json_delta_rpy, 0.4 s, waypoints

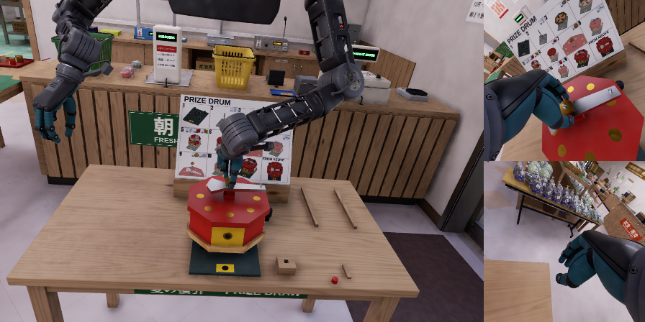R 387 -342 1142, 0 0 -100, 92 -38 0, 22, tips 15 29 124, 24 66 126, 7 65 125, -10 41 66. L 294 85 1016, 0 0 -100, 96 26 0, 36, tips 15 -21 125, 24 -73 126, 7 -73 125, -10 -41 65. Base. Camera 1110 122 1516, -88 -1 -47, -7 99 10

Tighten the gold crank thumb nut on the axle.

{"right": {"position": {"x": -0.3, "y": 0.2, "z": -0.3}, "thumb": {"thumb_x": 0.0, "thumb_y": 0.1, "thumb_z": 0.0}, "index": {"index_x": 0.0, "index_y": 0.1, "index_z": 0.0}, "middle": {"middle_x": 0.0, "middle_y": 0.1, "middle_z": 0.0}, "ring": {"ring_x": 0.0, "ring_y": -0.8, "ring_z": -0.4}}, "left": {"position": {"x": -0.8, "y": 1.4, "z": 0.1}, "rotation": {"roll": 0.2, "pitch": -0.1, "yaw": 48.9}, "thumb": {"thumb_x": -0.1, "thumb_y": -0.2, "thumb_z": 0.0}, "index": {"index_x": 0.0, "index_y": -0.6, "index_z": 0.0}, "middle": {"middle_x": 0.0, "middle_y": 0.2, "middle_z": 0.0}, "ring": {"ring_x": -0.1, "ring_y": -0.2, "ring_z": 0.3}}}
